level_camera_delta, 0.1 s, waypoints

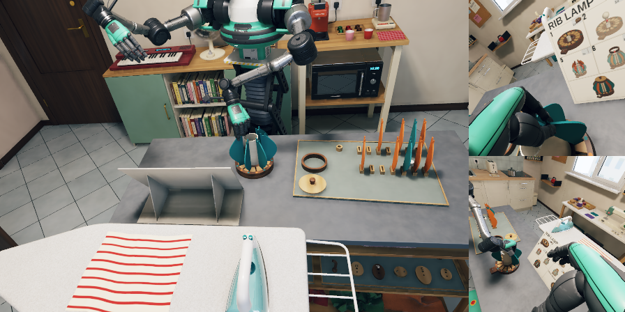R -422 426 1204, 38 90 19, 45 -1 -89, 96, tips 15 -12 123, 21 106 124, 4 106 125, -13 107 122, -28 104 102. L -89 797 1087, -2 100 -9, -36 8 93, 0, tips 15 -39 125, 16 -54 126, 7 -44 66, -10 -41 59, -21 -41 54. Base. Camera 1764, -8 63 77, 99 13 0

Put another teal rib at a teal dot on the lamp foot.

R500500500500501501500t500500500i500500500m500500500r500500500 L502510500500499500500t500493498i501507498m500500500r501501501l501500500 B500500500
